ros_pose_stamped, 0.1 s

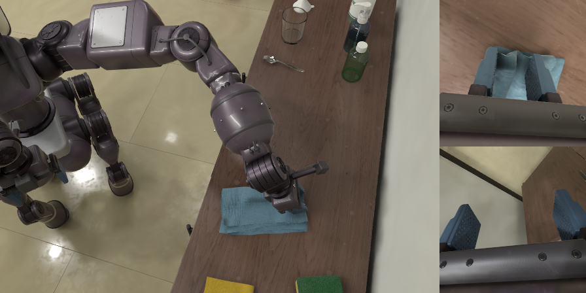R 586 75 956, 0 0 -100, 0 100 0, 94. L 855 597 824, 23 43 -87, 90 -44 3, 38. Camera 1108 295 1691, -48 20 -85, 47 88 -5
right_pose: {position: {x: 0.5864, y: 0.0746, z: 0.9559}, orientation: {x: 0.001, y: 1.000, z: 0.002, w: 0.001}}
right_gripper: {position: 0.0940}
left_pose: {position: {x: 0.8547, y: 0.5973, z: 0.8236}, orientation: {x: -0.819, y: -0.515, z: -0.221, w: 0.123}}
left_gripper: {position: 0.0378}

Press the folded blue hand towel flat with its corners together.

right_pose: {position: {x: 0.5874, y: 0.0749, z: 0.9556}, orientation: {x: 0.001, y: 1.000, z: 0.001, w: 0.001}}
left_pose: {position: {x: 0.8668, y: 0.5922, z: 0.8176}, orientation: {x: -0.820, y: -0.515, z: -0.216, w: 0.127}}
left_gripper: {position: 0.0638}
